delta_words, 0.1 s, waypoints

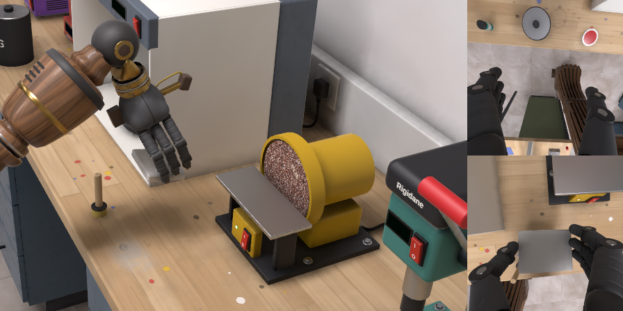R -81 725 1148, 33 94 9, 47 -8 -88, 80, tips 0 -52 145, 23 45 147, 0 45 146, -23 51 146. L -604 511 1742, 0 100 0, 47 0 -88, 126, tips 0 76 145, 23 -74 147, 0 -74 147, -23 -74 147. Camera 879, 3 53 85, 100 -6 0

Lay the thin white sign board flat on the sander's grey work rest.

R right 4 near 2 close 3t500503500i500501500m500499500r500494500 L right 0
